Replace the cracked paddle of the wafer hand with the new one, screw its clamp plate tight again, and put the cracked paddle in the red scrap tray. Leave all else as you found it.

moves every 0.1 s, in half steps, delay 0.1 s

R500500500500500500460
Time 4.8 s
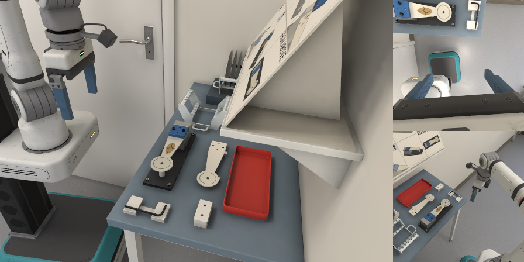C535 R438579387500600500490500401110e371515450

R507504507500504500460
R517512517500510500460
R536524532500520500460
R556534548500532500460
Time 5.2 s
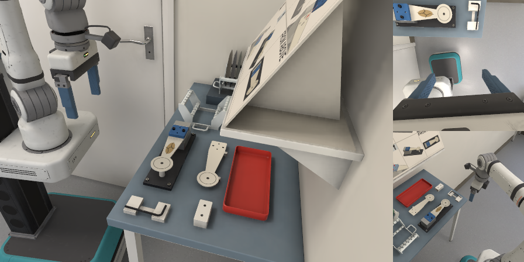C535 R440580389500600500485500401095e371515450

R575546563500542500460
R588554576500550500460
R593562580500554500460
R594566581501556499460
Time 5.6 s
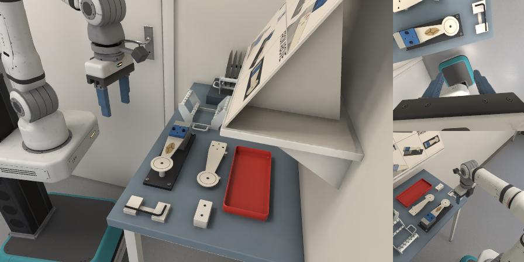C535 R455589402500600499457499410059e376516448

R593572580501556499464
R590576577501556499500
R582576570501554499500
R572572560501550499500
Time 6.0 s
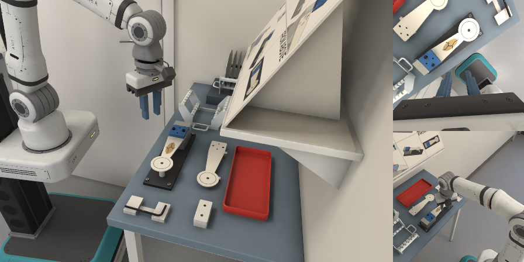C535 R473604417499600499426499433023e388517445

R555560547501540499500
R538544533500528500500
R520524516500516497500
R509510505
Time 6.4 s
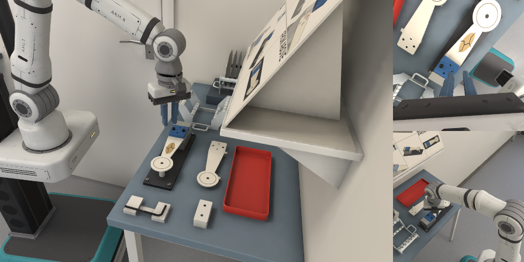C535 R483615426499600500411499453018e400520444

R501502501
hold
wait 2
R503504506
R506510511500498503500
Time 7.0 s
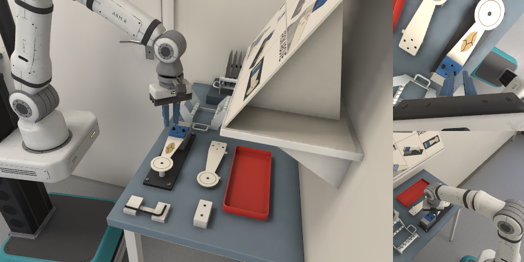C535 R484615426500600500411500455018e401521445

R509518514
R509522511
R504522507
R502520504500498500500
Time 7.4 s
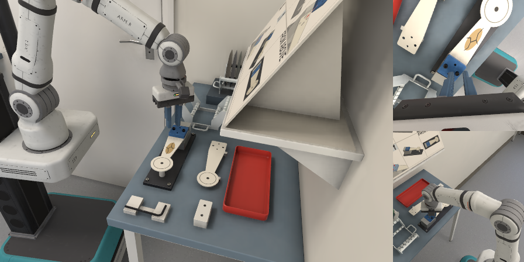C535 R485619429499600500411499454018e404522445

hold
R500506500
hold
R500500500501500499482
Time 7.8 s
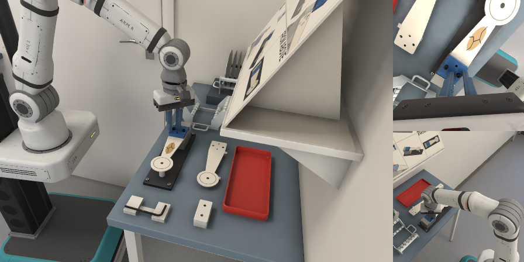C535 R486621429499600500412499453018e405522445

hold
hold
hold
hold
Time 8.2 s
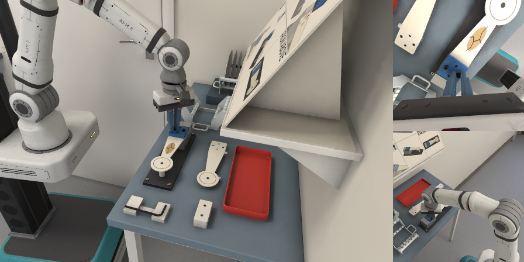C535 R486621429500600500412500453009e405522445

hold
hold
hold
R500500500500452500500
R500500500500406500500
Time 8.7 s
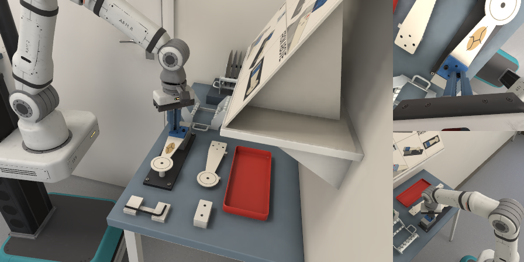C535 R486621429500600500412500453008e405522445

R500500500500380500500
R500500500500386500510
R500500500500424500504
R500500500500468500500
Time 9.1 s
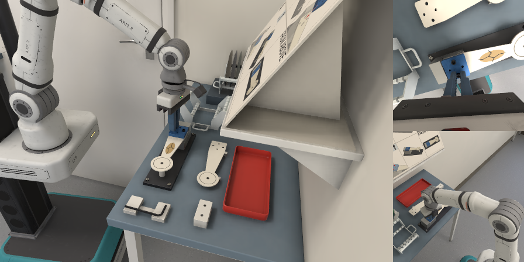C535 R486621429500600500463500407008e405522445

hold
hold
hold
hold
hold
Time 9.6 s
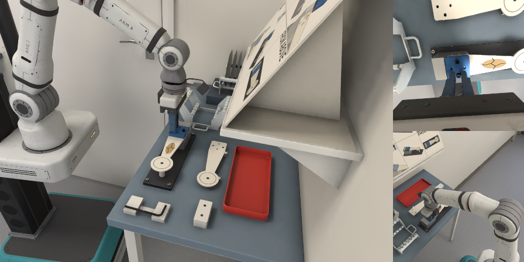C535 R486621429500600500477500403012e405522445

R507500498
R513500495
R511500491
R500498489
R482498496
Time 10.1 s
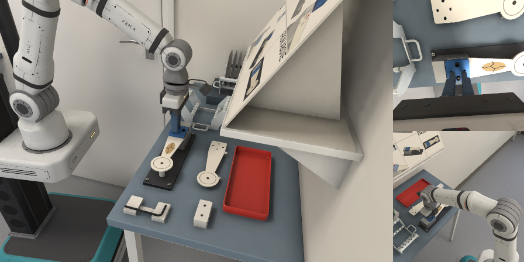C535 R487622428499600500477500403012e406523444

R468498502
R472498509
R489498514
R517500508
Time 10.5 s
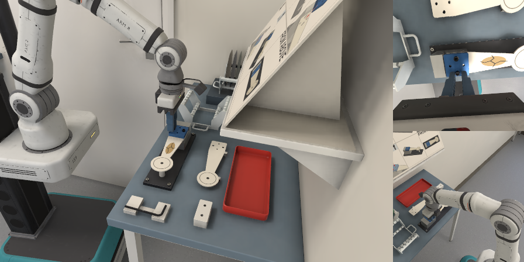C535 R484621429500600500477500403013e403521445

R534500499
R531500488
R511500483
R481500491
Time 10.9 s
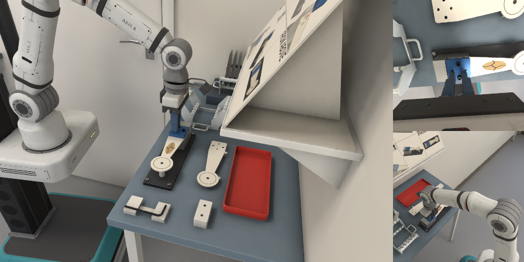C535 R487621429499600499477499403013e407523444

R462500502
R468498511
R489498514
R520500508
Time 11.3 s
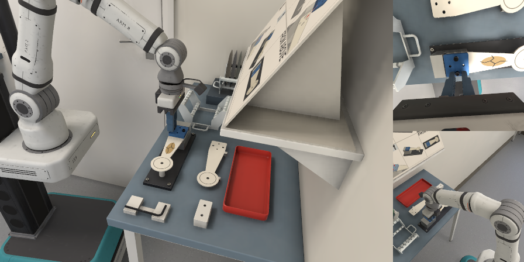C535 R483621429500600500477500403012e403521445

R535502498
R529500489
R509500484
R481498491
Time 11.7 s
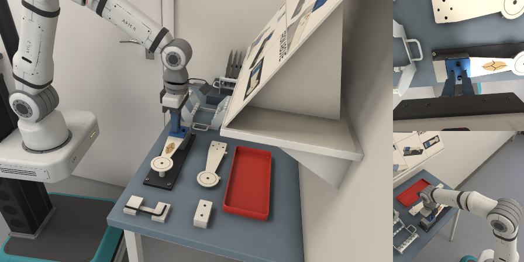C535 R488621429499600499477499403012e406523444

R463500501
R468498511
R488498516
R517500508
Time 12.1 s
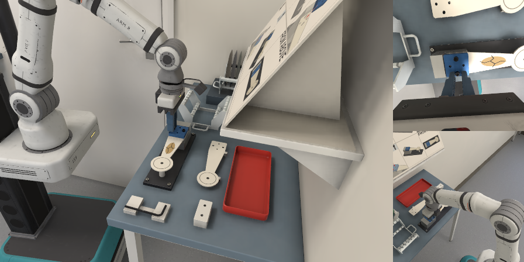C535 R484621429500600500477500403013e403521445

R535502498
R531502488
R509502484
R481500491
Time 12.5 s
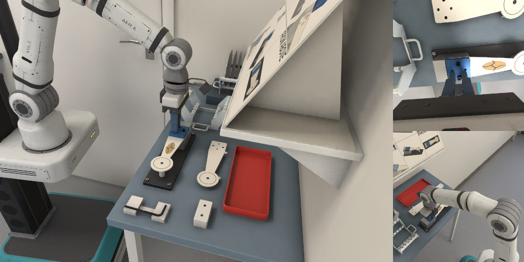C535 R488621429499600499477499403012e406523444

R465498502
R468498511
R489498514
R517500508
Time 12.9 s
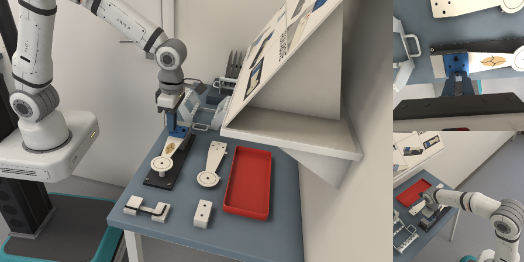C535 R483621429500600500477500403012e403521445

R535500498
R531500488
R509500484
R481500491
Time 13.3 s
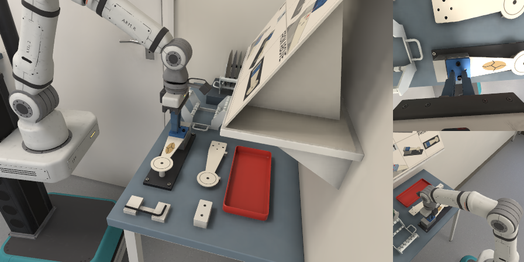C535 R488621429499600499477499403012e406523444

R465500502
R469498509
R489498514
R517500508
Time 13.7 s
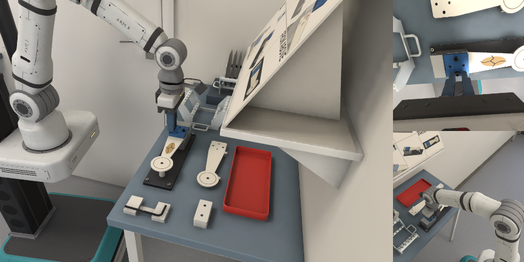C535 R484621429500600500477500403012e403521445

R535502498
R531502488
R509502484
R480498492
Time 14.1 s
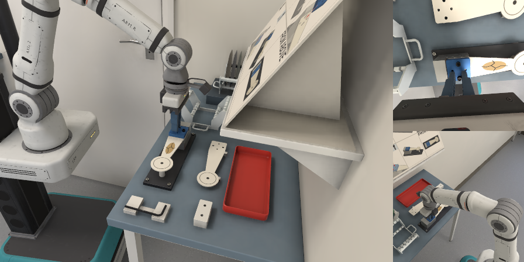C535 R488621429499600500477499403012e406523444

R463498501
R469498509
R489498514
R509500511
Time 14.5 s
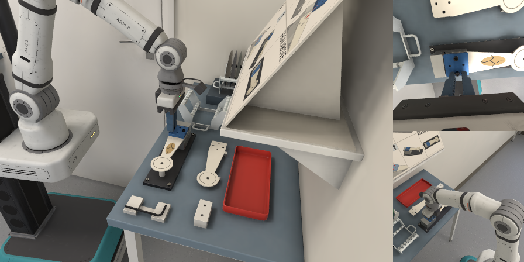C535 R483621429500600500477500403012e403521445

R518500504
R517500502
hold
hold
